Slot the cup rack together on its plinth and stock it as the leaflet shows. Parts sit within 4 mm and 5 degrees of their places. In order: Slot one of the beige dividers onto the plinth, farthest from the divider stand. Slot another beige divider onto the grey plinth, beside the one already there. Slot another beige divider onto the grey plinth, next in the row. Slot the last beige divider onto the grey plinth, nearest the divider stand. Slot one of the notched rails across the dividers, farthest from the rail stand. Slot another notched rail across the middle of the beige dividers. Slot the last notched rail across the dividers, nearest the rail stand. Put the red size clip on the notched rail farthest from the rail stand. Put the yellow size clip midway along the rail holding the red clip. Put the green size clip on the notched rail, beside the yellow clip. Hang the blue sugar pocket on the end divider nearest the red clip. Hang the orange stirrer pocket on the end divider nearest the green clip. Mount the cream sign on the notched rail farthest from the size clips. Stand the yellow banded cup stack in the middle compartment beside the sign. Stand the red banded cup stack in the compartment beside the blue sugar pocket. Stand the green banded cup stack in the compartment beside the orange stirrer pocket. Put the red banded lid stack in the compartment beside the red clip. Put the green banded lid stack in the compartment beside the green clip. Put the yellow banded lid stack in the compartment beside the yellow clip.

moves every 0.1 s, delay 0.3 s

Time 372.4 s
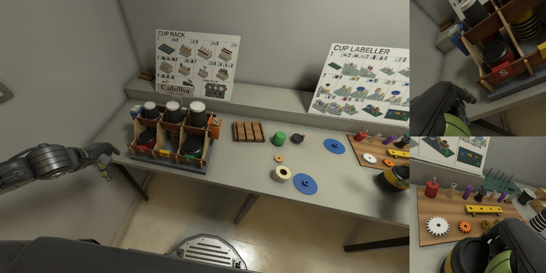C550 R683631312497599516580493559049t515504625i515593627m506544566r490540558l479540553e638556224 L420628319500600500504500400061t515505625i515401626m506457574r490460566l479461560e371558240 E508550

R499466499m500501499r500501499l500501499
R497466499
R492467499500502500500
R482469499500504500500r500502499
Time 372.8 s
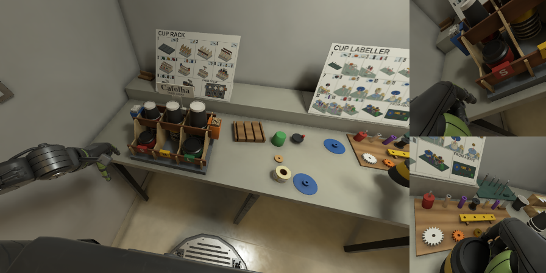C550 R683618312497599516580493559049t515504625i515593627m506544563r490541557l478541552e638556220 L420628319500600500504500400061t515505625i515401626m506457574r490460566l479461560e371558240 E508550

R473473498500505500500
R464479498499507500500
R458485497499508500500
R456489497500509500500
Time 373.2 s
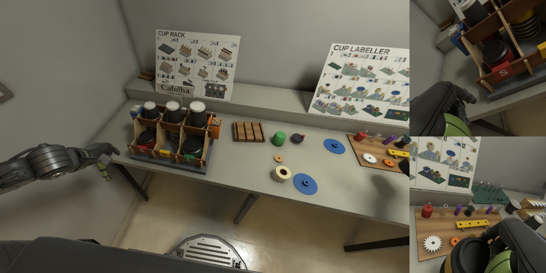C550 R678604311498599516583492556050t515504625i515594627m506545563r490543556l478542551e638556216 L420628319500600500504500400061t515505625i515401626m506457574r490460566l479461560e371558240 E508550

R458492497500508500500
R463494498500507501500
R470495499499506501500
R478496499499504501500
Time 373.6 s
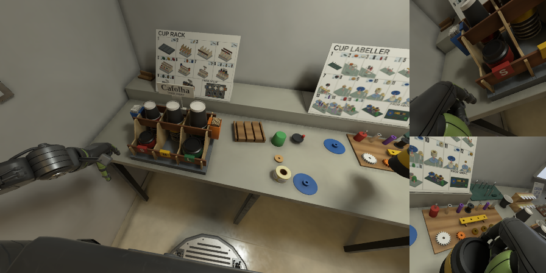C550 R661598310501599517589492546050t515504625i515593627m506545563r490543556l478542551e637557213 L421628319500600500504500400061t515505625i515401626m506457574r490460566l479461560e371558240 E508550

R486498499500502500500
R492499500500501500500
R497500500
hold
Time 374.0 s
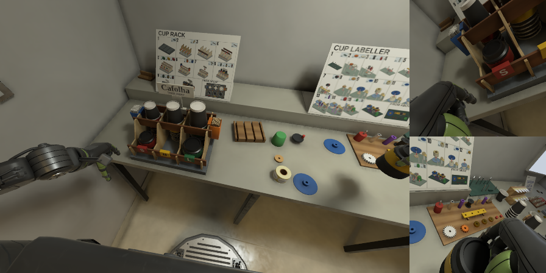C550 R650596309501599516592492539050t515505625i515593627m506545563r490543556l478542551e638556215 L421628319500600500504500400061t515505625i515401626m506457574r490460566l479461560e371558240 E508550

hold
hold
hold
B500500501
B500500509
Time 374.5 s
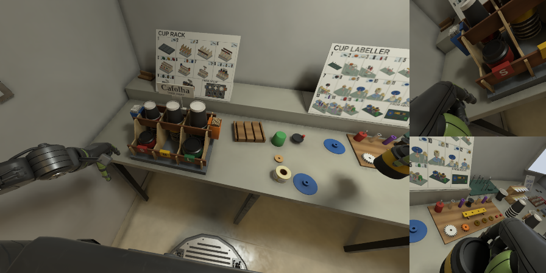C550 R648597309501599516592492538050t515505625i515593627m506545563r490543556l478542551e638556215 L421628319500600500504500400061t515505625i515401626m506457574r490460566l479461560e371558240 E508550

B500500524
B500500540
B500500554
B500500563
B500500569
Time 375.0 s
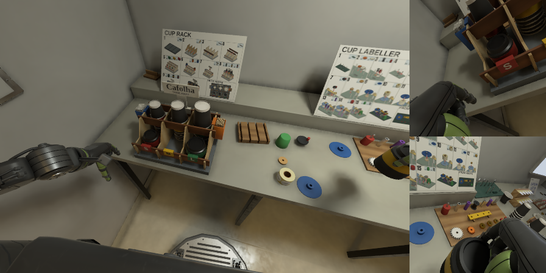C550 R649597309501599516592492538050t515505625i515594627m506545563r490543556l478542551e638556215 L420628319500600500504500400061t515505625i515401626m506457574r490460566l479461560e371558240 E508550

B500500569
B500500564
B500500555
B500500543
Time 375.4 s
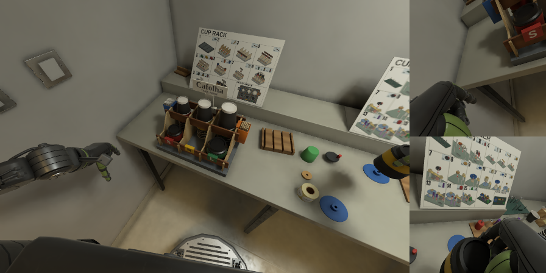C550 R648596309501599516592492538050t515505625i515593627m506545563r490543556l478542551e638556211 L420628319500600500504500400061t515505625i515401626m506457574r490460566l479461560e372558243 E508550

B500500528
hold
hold
hold
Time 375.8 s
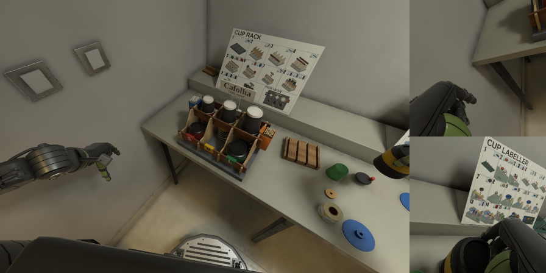C550 R649596309501599516592492538050t515505625i515593627m506545563r490543556l478542551e638556214 L421628319501600500504500400061t515505625i515401626m506457574r490460566l479461560e371558241 E508550

hold
hold
R496499500
R492499500500501500500
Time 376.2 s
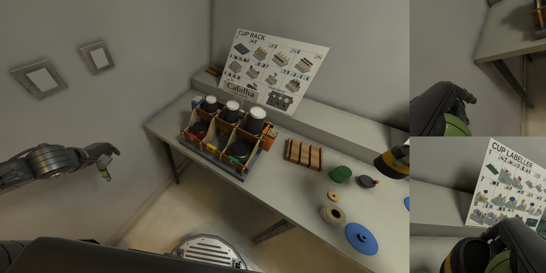C550 R649597309501599516592492538050t515505625i515593627m506545563r490543556l478542551e638556215 L420628319500600500504500400061t515505625i515401626m506457574r490460566l479461560e371558240 E508550

R485498501
R478498502500501500500
R469498501500502500500
R463498500500503500500
R457498501499504500500
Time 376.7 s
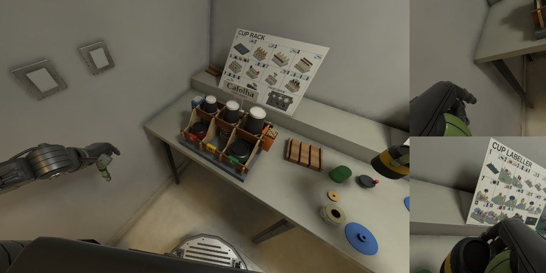C550 R645596309502599516592492537050t515505625i515593627m506545563r490543556l478542551e638555216 L420628319500600500504500400061t515505625i515401626m506457574r490460566l479461560e371558240 E508550

R454499502499504500500
R452498502500504501500
R451497502500504501500t501509500i500491501
R452496501499503500500e494485544
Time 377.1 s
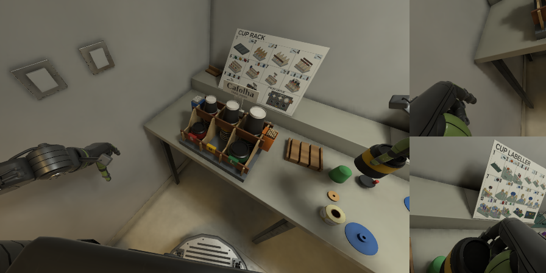C550 R633596309502599517594492534050t515505625i515593627m506545563r490543556l478542551e639553223 L421628319500600500504500400061t515505625i515401626m506457574r490460566l479461560e371558240 E508550

R452497500499503500500
R452497501500504501500
R451498502500504501500e480479553
R452498504499503501500e472468553
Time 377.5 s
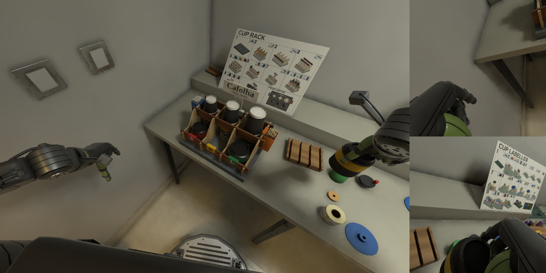C550 R612595309503599516596492528049t515504625i515593627m506545563r490543556l478542551e637549240 L421628319500600500504500400061t515505625i515401626m506457574r490460566l479461560e371558240 E508550

R453497506499503501500e466462550
R454498508500503501500e459462546
R454498510500503500500e452461541
R455499512500503500500e448464536
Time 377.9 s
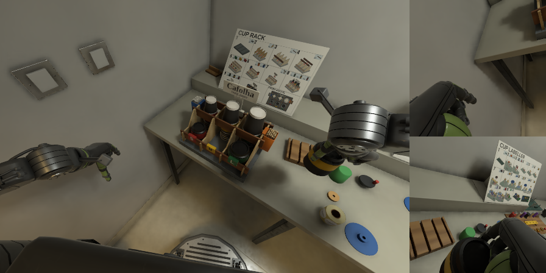C550 R589594310504599516597493523049t515504625i515592627m506545563r490543556l478542551e629540262 L421628319500600500504500400061t515505625i515401626m506457574r490460566l479461560e371558240 E508550

R456499515500502501500e447470531
R457499519500502501500e450479527
R459500522
R459501524500501501500
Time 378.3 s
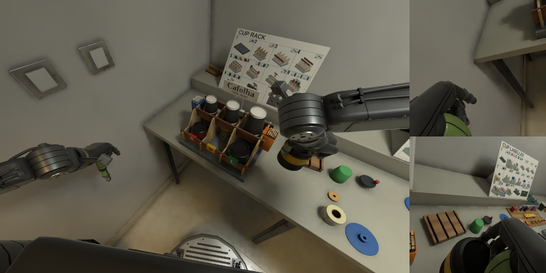C550 R571594314505599516598492519049t515504625i515592627m506545563r490543556l478542551e609523280 L421628319500600500504500400061t515505625i515401626m506457574r490460566l479461560e372558239 E508550

R459501524500501501500
R460500524500501500500
R460499524500501500500
R460500524
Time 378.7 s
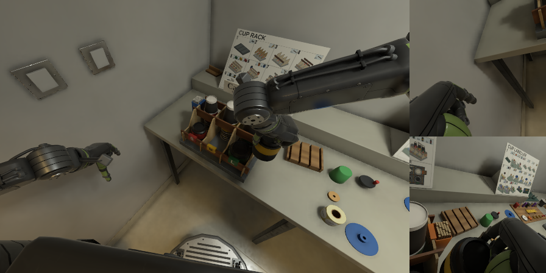C550 R553594322505599515598493516049t515504625i515592627m506545563r490543556l478542551e589519291 L421628319501600500504500400061t515505625i515401626m506457574r490460566l479461560e372558239 E508550

R460500524501501501500
R463499522501501501500e464520511
R468500519501501500500e470527511
R477503516501501500500e477527509
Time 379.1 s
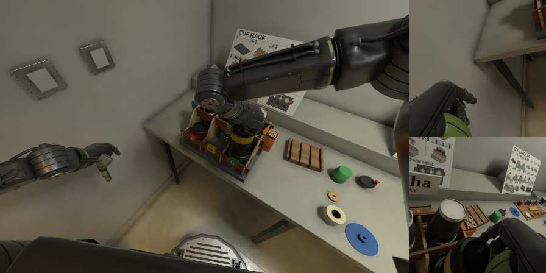C550 R533595334505599514599493514049t515504625i515592627m506545563r490543556l478542551e571523298 L421628319500600500504500400061t515505625i515401626m506457574r490460566l479461560e372558239 E508550

R483505514t500510500e482524506
R492508512e489523505
R499510511e495522504
R503512510e498521503
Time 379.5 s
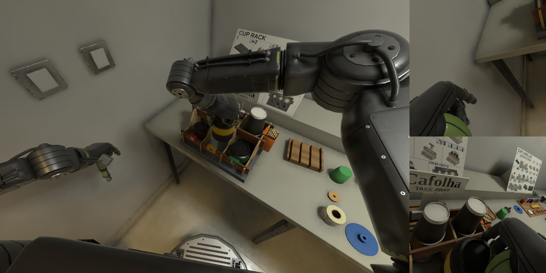C550 R520595342505599515599493512049t515504625i515592627m506545563r490543556l478542551e558533302 L421628319501600500504500400061t515505625i515401626m506457574r490460566l479461560e372558239 E508550

R503512508e499520503 Le500500499
R502511505
R502510502e499513502
R502512500
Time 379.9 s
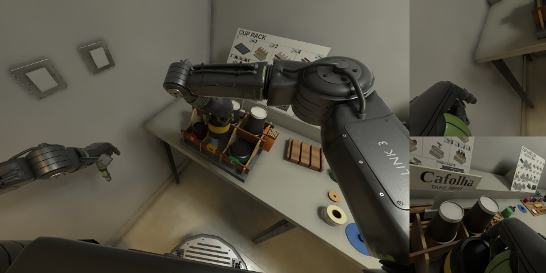C550 R517599348505599515599493512049t515505625i515592627m506545563r490543556l478542551e555542304 L421628319500600500504500400061t515505625i515401626m506457574r490460566l479461560e372558239 E508550

R502510500
R501509499
R501506499
R501503499
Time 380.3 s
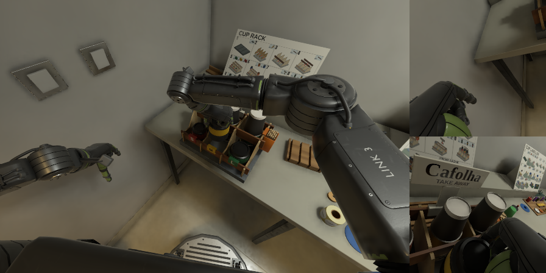C550 R517606350505599515599493512049t515505625i515592627m506545563r490543556l478542551e556549305 L421629319500600500504500400061t515505625i515401626m506457574r490460566l479461560e372558239 E508550

hold
hold
hold
hold
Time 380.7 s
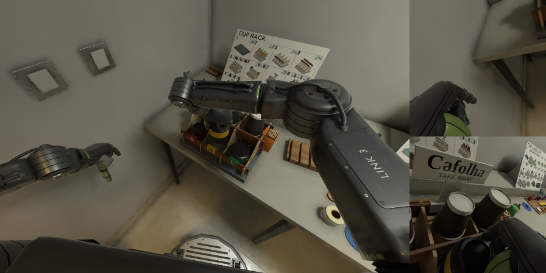C550 R517609351505599515599493512049t515505625i515592627m506545563r490543556l478542551e556551305 L421629319501600500504500400061t515505625i515401626m506457574r490460566l479461560e372558239 E508550

hold
R502498498
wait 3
R501501498
R502504498e501509500
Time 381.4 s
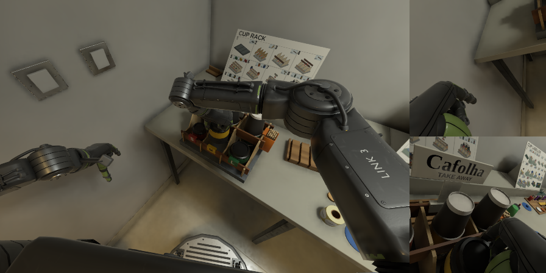C550 R517609350505599515599493512049t515505625i515592627m506545563r490543556l478542551e556551305 L421629319501600500504500400061t515505625i515401626m506457574r490460566l479461560e372558239 E508550

R503506499500500501500
R503506499e502511500
R502505500 Le500498500
R502506499501500501500
R501505499
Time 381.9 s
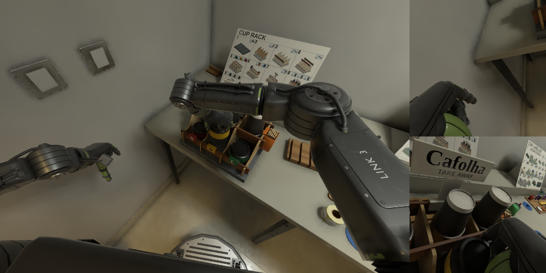C550 R518610350505599515599493512049t515505625i515592627m506545563r490543556l478542551e557553305 L421628319501600500504500400061t515505625i515401626m506457574r490460566l479461560e372558239 E508550

R501508498
R500506499
R501506499
R501507499
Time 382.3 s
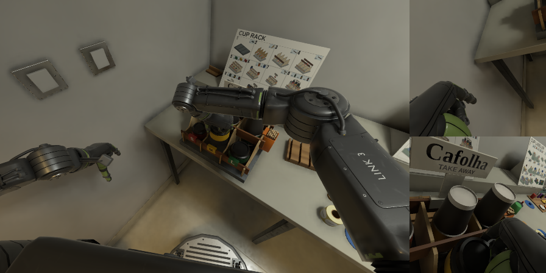C550 R518614350504599516599494512049t515505625i515592627m506545563r490543556l478542551e558555305 L421629319501600500504500400061t515505625i515401626m506457574r490460566l479461560e372558239 E508550

R501509498
R501510498t499510500i501491501e497511499
R501510499 Le500500500
R501509499
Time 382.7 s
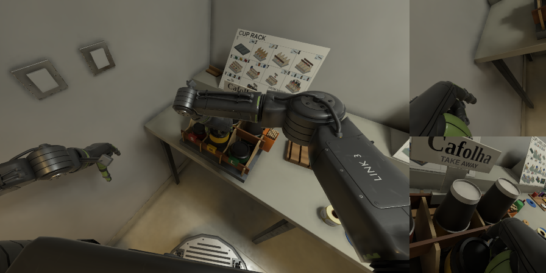C550 R518617350503599516599495512049t515505625i515592627m506545563r490543556l478542551e557557305 L421629319501600500504500400061t515505625i515401626m506457574r490460566l479461560e372558239 E508550

R501510498
R501507499e498509499
R502510498
R501509499
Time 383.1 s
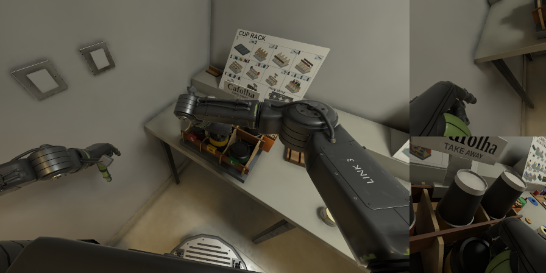C550 R518622350503599516599495512049t514505624i516592627m506545563r490543556l478542551e557562305 L421629318500600500504500400061t515505625i515401626m506457574r490460566l479461560e372558239 E508550

R501507499
R500506499t502510500
R501505499e497508499
R501503499
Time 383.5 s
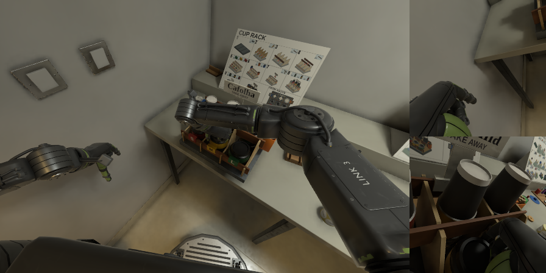C550 R518626350503599516599495512049t514505624i516592627m506545563r490543556l478542551e557565304 L421628319501600500504500400061t515505625i515401626m506457574r490460566l479461560e372558239 E508550

R501502498e498509499
hold
hold
R501499499500500500500
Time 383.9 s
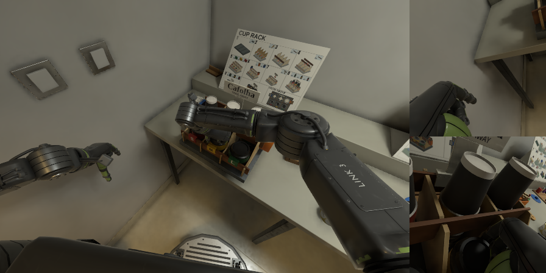C550 R518629350504599516599495512049t515505625i516592627m506545563r490543556l478542551e557568304 L421629319501600500504500400061t515505625i515401626m506457574r490460566l479461560e372558239 E508550

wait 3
R500500499
hold
R501500499
hold
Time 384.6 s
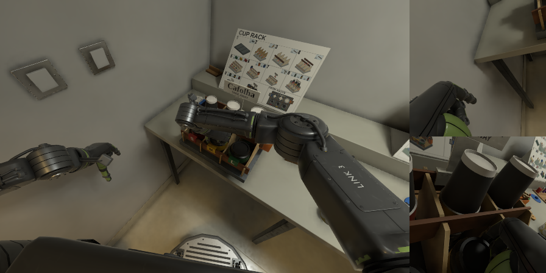C550 R518629350504599516599494512049t515505625i516592627m506545563r490543556l478542551e557570304 L421628319501600500504500400061t515505625i515401626m506457574r490460566l479461560e372558239 E508550

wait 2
Rt501508500i499494501
Rt500503500i500498500
Rt500499500i500501500
Rt500498500
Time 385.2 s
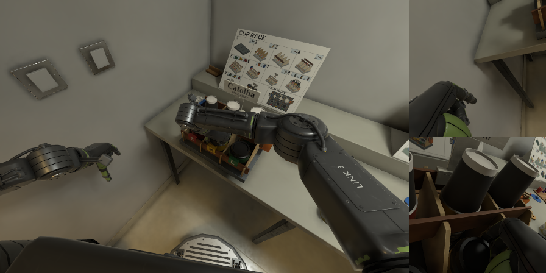C550 R518629350504599516599495512049t515505624i516592627m506545563r490543556l478542551e557570304 L421628319501600500504500400061t515505625i515401626m506457574r490460566l479461560e372558239 E508550

hold
hold
hold
Rt500498500i501501500
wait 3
R501498499
R501496499
R500493499
R500492499t500495500i499501500m500499505r500499502l500499501
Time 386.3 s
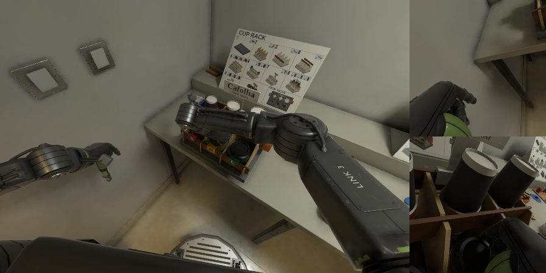C550 R518630350504599516599494512055t515501624i516596627m506545563r490543556l478542551e557570304 L421628319501600500504500400061t515505625i515401626m506457574r490460566l479461560e372558239 E508550

R500492499i499500499m500499506r500498506l501498505
R500490499i499501499m500500507r500498504l500498504
R499488498i499503499m500500506r500497504l501498504
R499485498m500500505r500499505l500499504
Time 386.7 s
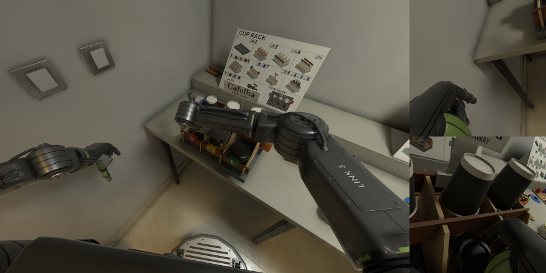C550 R518627350504599516599494512055t515500624i516596627m506544564r490543556l478542551e557569304 L421628319501600500504500400061t515505625i515401626m506457574r490460566l479461560e372558239 E508550

R499483498i500505498
R499481497m500500502l500501503e499486502
R499478496r500500502l500500502e498479502
R499475496e498476502 Le500499500
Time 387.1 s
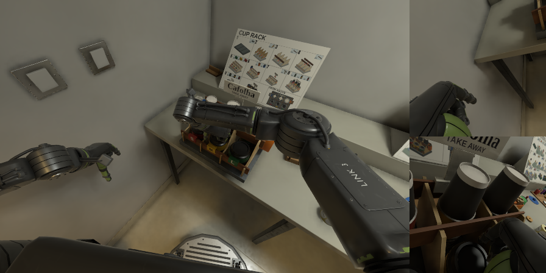C550 R517623350504599516599494512058t515496624i515594627m506544572r490540562l479539557e557567304 L421628319501600500504500400061t515505625i515401626m506457574r490460566l479461560e372558239 E508550

R499475497e497475501
R499478497e497479501 Le500504498
R498480498
R500489496e497491500
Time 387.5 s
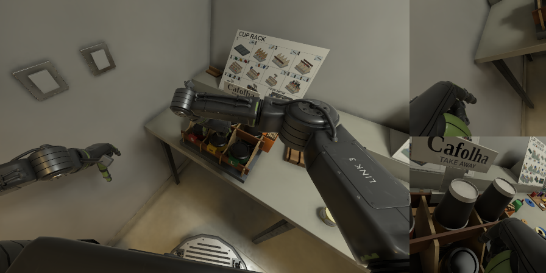C550 R517616349504599516599494512058t515496624i515593627m506544574r490540566l478539560e557560305 L421629319500600500504500400061t515505625i515401626m506457574r490460566l479461560e372558240 E508550

R500490498
hold
hold
hold
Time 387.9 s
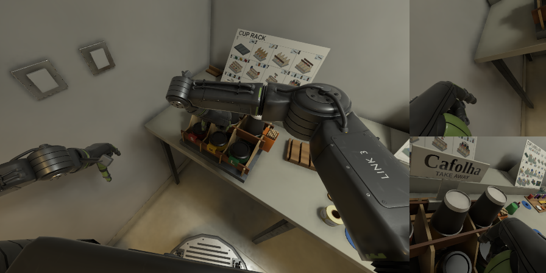C550 R516607348504599516599494512058t515496624i515593627m506544574r490540566l478539560e557552305 L421629319501600500504500400061t515505625i515401626m506457574r490460566l479461560e372559239 E508550

hold
R503497496t500492499i500512497
R505496493e504494500
R509494489
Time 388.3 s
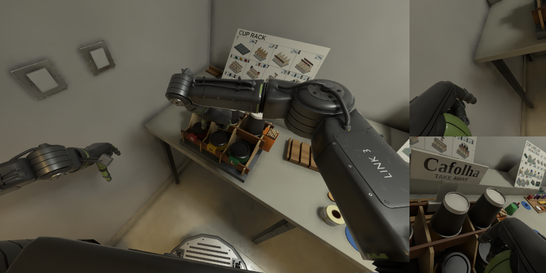C550 R516606348504599516599494512058t515496624i515593627m506544574r490540566l478539560e557551305 L421628319501600500504500400061t515505625i515401626m506457574r490460566l479461560e372559239 E508550

R513492484e514487499
R518490479e520482498
R523487476e524475495
R531488476500499500500e528468492 Le500498500
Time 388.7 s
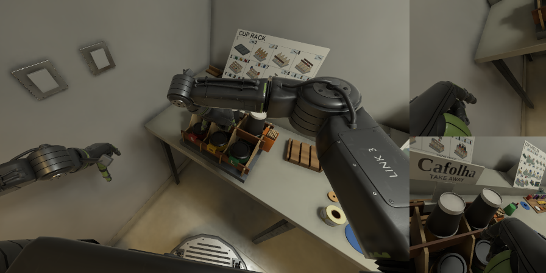C550 R518605346504599516599494512070t515488623i515603625m506544574r490540566l478539560e559550305 L421629319501600500504500400061t515505625i515401626m506457574r490460566l479461560e372559239 E508550

R537493476e530463487
R540493476499499500500e529459483
R541496476499498500500e529465481
R541495477499498500500e529468479
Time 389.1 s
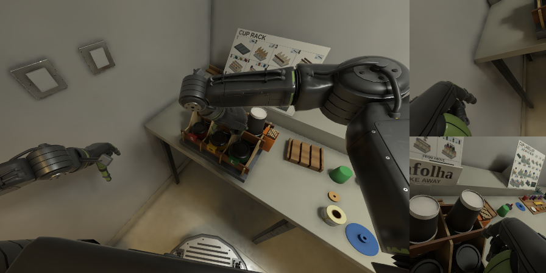C550 R527600337503599517599494513071t515488623i515604624m506544574r490540566l478539560e570539303 L421628318501600500504500400061t515505625i515401626m506457574r490460566l479461560e372559239 E508550

R542496477e531477479
R543496477499499500500
R543496478500498500500
R543498480500498500500
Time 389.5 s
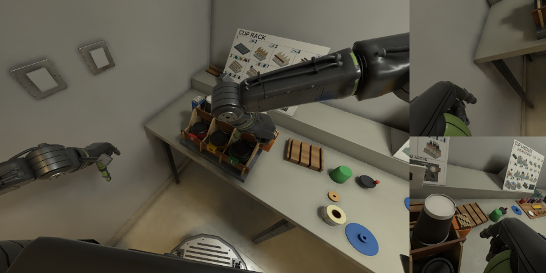C550 R544598327503599516599495516071t515488623i515604624m506544574r490540566l478539560e583523295 L421628319501600500504500400061t515505625i515401626m506457574r490460566l479461560e372558239 E508550

R543498481500498499500e538498471
R544498483500498499500e540505468
R545498484499498499500
R546499485499498500500
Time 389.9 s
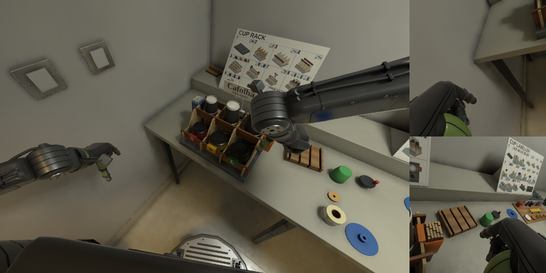C550 R562598319502599516598495518071t515488623i515604624m506544574r490540566l478539560e601520285 L421628319501600500504500400061t515505625i515401626m506457574r490460566l479461560e372558239 E508550

R547499487500498500500
R546499488500498500500
R544499488500497499500
R543500489500497499500e529532450
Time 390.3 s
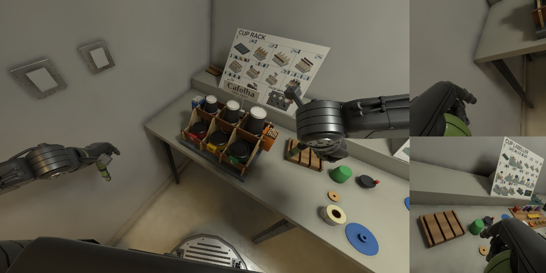C550 R581597312502599516598495521071t515488623i515604624m506544574r490540566l478539560e619523269 L421628319501600500504500400061t515505625i515401626m506457574r490460566l479461560e372558239 E508550

R543500490e525540449
R541500491500498500500 Le500498501
R537499491e511534457
R530498493501499499500
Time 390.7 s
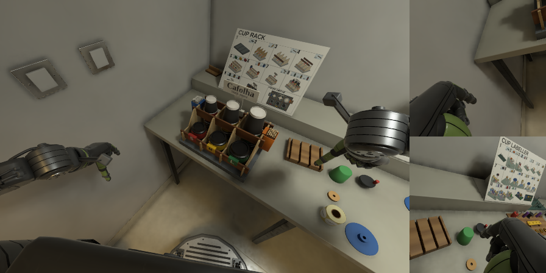C550 R600597308501599516597495526071t515488623i515604624m506544574r490540566l478539560e633534248 L421628319501600500504500400061t515505625i515401626m506457574r490460566l479461560e372559239 E508550

R523500494500499499500
R514498497
R508499498
R504499500
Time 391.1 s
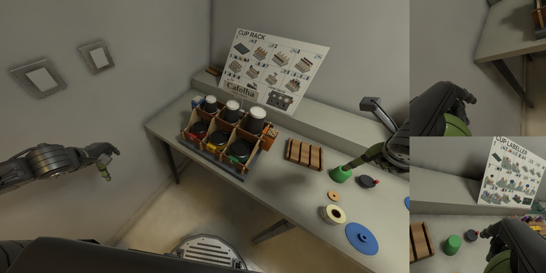C550 R614597305500599516596495527071t515488623i515604624m506544574r490540566l478539560e638548229 L420628319500600500504500400061t515505625i515401626m506457574r490460566l479461560e371559239 E508550

hold
hold
hold
hold
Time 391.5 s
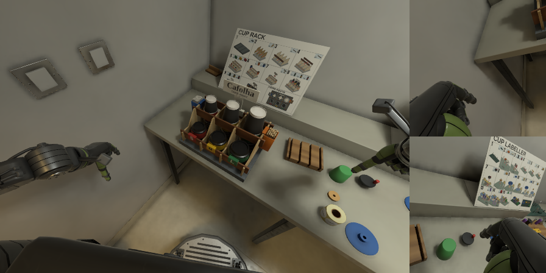C550 R620596303501599516596495529071t515488623i515604624m506544574r490540566l478539560e639551225 L421628319500600500504500400061t515505625i515401626m506457574r490460566l479461560e371558239 E508550

hold
R499501501
hold
hold
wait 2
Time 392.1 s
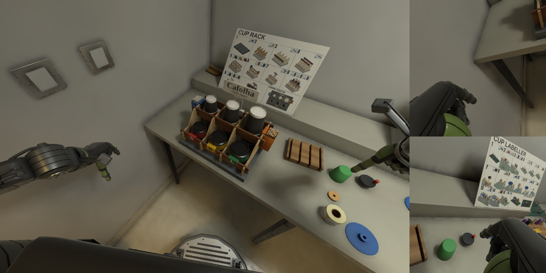C550 R620596304501599516596495529071t515488623i515604624m506544574r490540566l478539560e639551225 L421628319500600500504500400061t515505625i515401626m506457574r490460566l479461560e371558239 E508550

hold
hold
hold
hold
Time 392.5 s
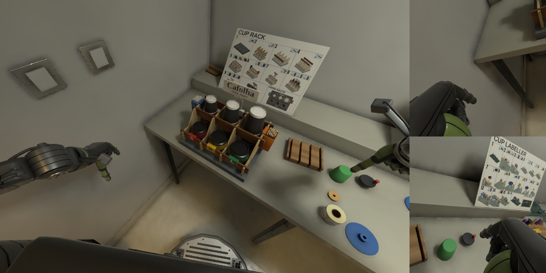C550 R620597304501599516596495529071t515488623i515604624m506544574r490540566l478539560e639550226 L421628319500600500504500400061t515505625i515401626m506457574r490460566l479461560e371558239 E508550

hold
hold
R500499500
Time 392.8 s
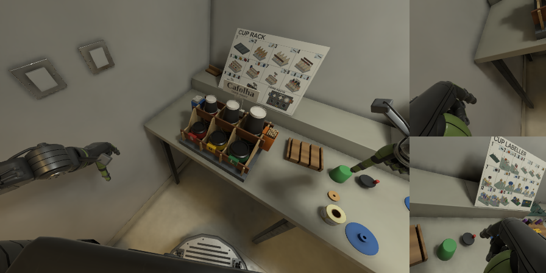C550 R620597304501599516596495529071t515488623i515604624m506544574r490540566l478539560e639550226 L421628319500600500504500400061t515505625i515401626m506457574r490460566l479461560e371558239 E508550

hold
hold
hold
hold
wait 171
done
